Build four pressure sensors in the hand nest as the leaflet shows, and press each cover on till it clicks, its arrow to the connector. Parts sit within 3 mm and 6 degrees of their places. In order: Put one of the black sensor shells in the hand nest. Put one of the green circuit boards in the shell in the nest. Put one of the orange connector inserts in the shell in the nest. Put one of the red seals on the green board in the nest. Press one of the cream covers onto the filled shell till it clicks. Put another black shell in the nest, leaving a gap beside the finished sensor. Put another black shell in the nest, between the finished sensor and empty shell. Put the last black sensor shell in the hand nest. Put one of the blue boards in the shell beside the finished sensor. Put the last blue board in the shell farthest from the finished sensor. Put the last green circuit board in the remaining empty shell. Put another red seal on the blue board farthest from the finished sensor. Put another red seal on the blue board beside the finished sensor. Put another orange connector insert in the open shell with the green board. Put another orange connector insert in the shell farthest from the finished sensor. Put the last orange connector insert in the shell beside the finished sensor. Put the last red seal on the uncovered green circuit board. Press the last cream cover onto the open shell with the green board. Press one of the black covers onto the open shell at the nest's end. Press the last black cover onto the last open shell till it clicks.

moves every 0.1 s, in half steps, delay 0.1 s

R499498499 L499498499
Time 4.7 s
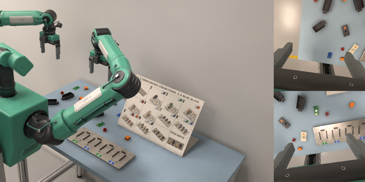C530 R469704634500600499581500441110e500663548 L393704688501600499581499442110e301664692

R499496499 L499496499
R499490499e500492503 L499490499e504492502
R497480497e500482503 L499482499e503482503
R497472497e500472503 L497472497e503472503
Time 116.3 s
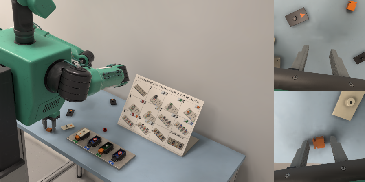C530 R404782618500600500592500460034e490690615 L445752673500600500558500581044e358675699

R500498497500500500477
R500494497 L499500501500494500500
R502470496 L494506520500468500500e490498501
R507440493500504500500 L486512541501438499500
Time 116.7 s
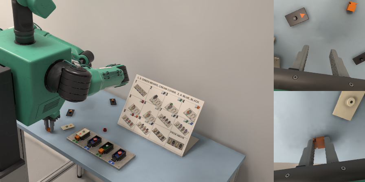C530 R404781618500600500592500460021e490690614 L444752674500600500555500584044e358676699

R529418481500516500500 L483514555501420499500
R555418465500530500500 L482516559500414500500
R586444446500548500500 L482516559500412500500
R608476433500562500500 L483516558501412499500
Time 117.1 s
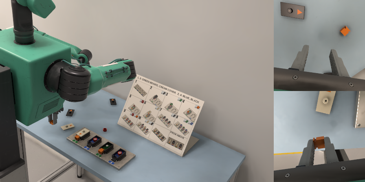C530 R412765614500600500584500446021e498682613 L441756686500600500499500600044e353677699

R617494425499568499500 L483520558503412500500
R618500424499568499500 L482522559501412501500
R617500425499566499500 L482536553500420500500e490518496
R615500427500566500500 L485546545501432499500e497520494
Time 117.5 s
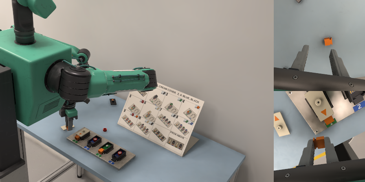C530 R436764599500600500549500413021e522683595 L437761699500600499439500579044e347681698

R615500427500568497500 L489550527501460499500
R617500425500568497500e588480334 L497540508501484499500
R614500425500566500500e574470319 L499524499
R615500427500566500500e559460306
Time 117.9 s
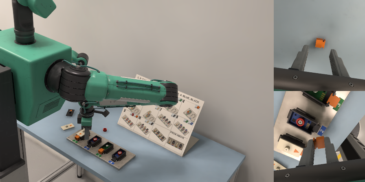C530 R461764583500600500501500400021e543681563 L435771704500600500421500561044e347685697

R615500427499566499500e536458300
R611502431499564499500e516454305
R594510439500556500500e494464337
R573520452500544500500e481488372
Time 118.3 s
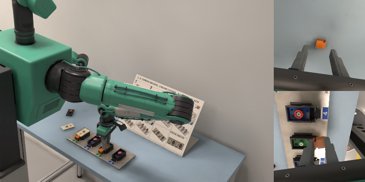C530 R485764569499600499455499411021e552673521 L435771704500600500421500561044e347686697

R546532473499526499500e485508432
R519536488499510499500
R504524499
R499508501
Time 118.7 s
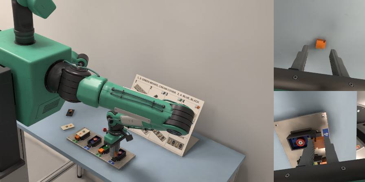C530 R493771563499600499441499419021e549672504 L435771704500600500421500561044e347686697

hold
hold
hold
hold
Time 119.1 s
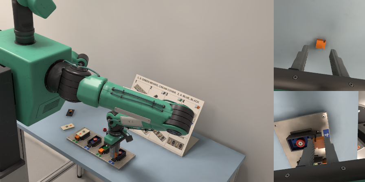C530 R493771563500600499441499419021e549673504 L435771704500600500421500561044e347686697

R497498500
R496498501
hold
hold
hold
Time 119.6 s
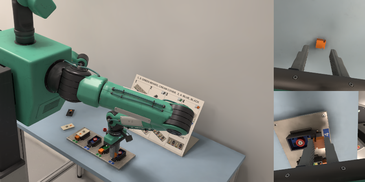C530 R493771564500600499441499419021e549673504 L435771704500600500421500561044e347686697

R499502499 L496516498
R499506499 L494534500
R497508500 L494540500
R497508500 L497534500
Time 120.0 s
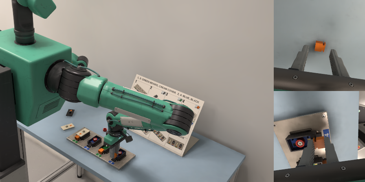C530 R493772564500600499441499419021e549673505 L435776704500600500421500561044e347688696

R499510499 L496524498
R499514499 L496514498
R499516499 L497506500
R499512499
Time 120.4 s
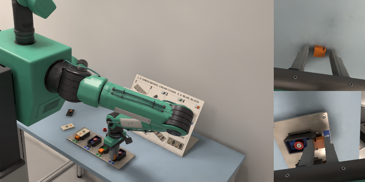C530 R493775564500600499441499419021e549675506 L435781704500600500421500561044e348691695

R499508499
hold
L499498499500500500460
L499498499500500500460
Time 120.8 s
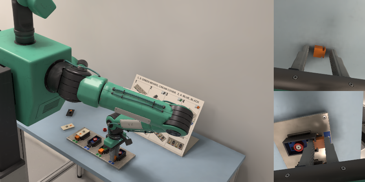C530 R493776564500600499441499419021e549675506 L435781704500600500421500561044e348691695

L499498499500500500461
hold
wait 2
R497502500500498500510
R497502500500498500508
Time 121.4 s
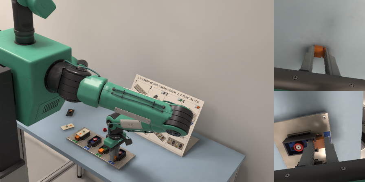C530 R493776564500600499441499419021e549675506 L435781704500600500421500561021e348691695

R499500499
hold
R499486499 L499482499
R500462500 L500454497
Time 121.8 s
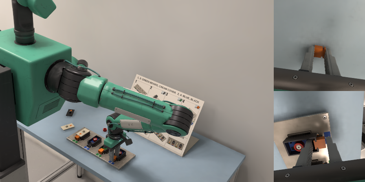C530 R493776564500600499442499419029e549675506 L435781704500600500421500561021e348691695

R512440516500504500500 L505430479500506500500
R536434543501510499500 L508416448500518500500
R556440568500514500516e510466513 L516430416500532500500
R570454582500518500500e512470530 L524464389499542501500
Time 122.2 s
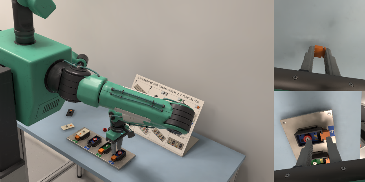C530 R496766568500600499439500421029e549670504 L436768699501600500425500566021e346685697

R575462591500520500500e512478544 L529488371499550501500
R575466591500518500500e512482544 L530498366499550501500
R567468580501516499500e509486541 L529500368500550500500
R556472568501514499500e507488540 L526498365500550500500e577512491
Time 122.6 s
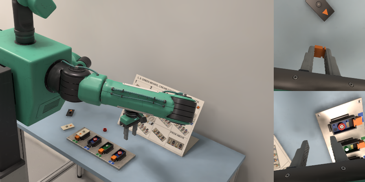C530 R512757587499600499429499430045e551665511 L442763674500600500451500587021e354685697

R545478554501512499500e505490534 L526498365500550500500e584512487
R534482542501510499500 L529498365499550501500e591516480
R521488527 L529500365499550501500e600518471
R508494512 L529498371500550500500
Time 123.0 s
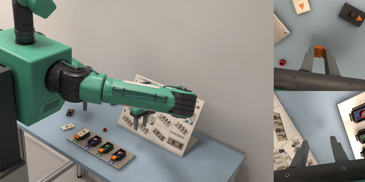C530 R523753599500600500423500436045e553663518 L448763645500600500486499599021e372688694

L527498369499550499500
L526498365499550499500
L526498371500548500500
L527500372500550500500
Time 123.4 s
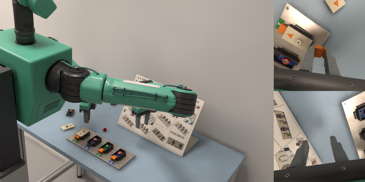C530 R524752601500600500423500437045e553663519 L455763617500600501523500597021e393692685

L526504382500546500500
L521512397500538500500
L513524430497526500500
L504536466497514500500
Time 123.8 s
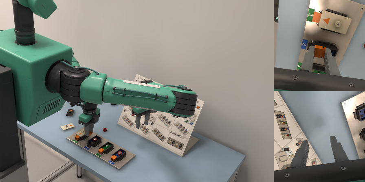C530 R524753601500600500423500437045e553663519 L461765590499600501555499583021e415696668

L497532491
L497514500
L497502500
hold
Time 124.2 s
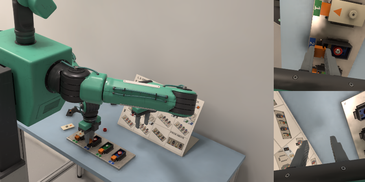C530 R524752601500600500423500437045e553663519 L461771588499600500559500581021e416698666

hold
hold
hold
hold
hold
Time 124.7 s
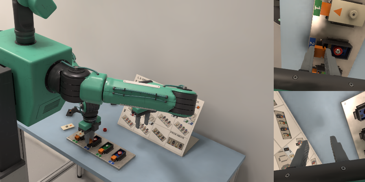C530 R524752601500600500423500437045e553663519 L461771588499600500558500581021e416698666

L494502500
L494506500
L496508498
L497508500
L497510500
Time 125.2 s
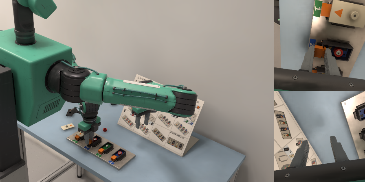C530 R524752601500600500423500437045e553663519 L461772588499600500558500581021e415699666

L497514500
L497512500
L497512500
hold
